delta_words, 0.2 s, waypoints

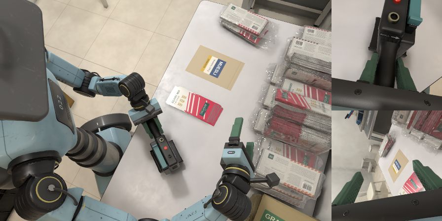R 153 714 184, 31 37 87, 39 79 -48, 95. L -130 915 251, 31 72 -62, -90 1 -44, 32. Camera 999, -9 93 35, 99 10 0

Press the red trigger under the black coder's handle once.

R right 0 L down 3 tipnear 1 close 32
